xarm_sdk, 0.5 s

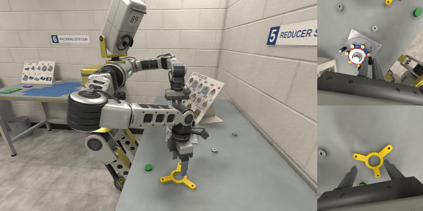R 354 -394 54, 0 0 -100, 25 -97 0, 78. L 363 -144 160, 0 1 -100, -99 -17 0, 12. Base. Camera 275 -854 485, 0 93 -38, 100 0 1
right.set_servo_cartesian([353.8, -393.9, 53.7, 180.0, 0.1, 14.6])
right.set_gripper_position(601)
left.set_servo_cartesian([362.7, -144.2, 160.1, -180.0, 0.4, -80.4])
left.set_gripper_position(96)
base.move(0.0, 0.0, 0.0)

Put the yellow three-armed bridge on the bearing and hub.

right.set_servo_cartesian([346.3, -410.5, 31.3, 180.0, 0.1, 15.7])
left.set_servo_cartesian([365.0, -160.8, 145.2, -179.7, -0.1, -80.4])
left.set_gripper_position(45)
base.move(0.1, 0.0, 0.0)
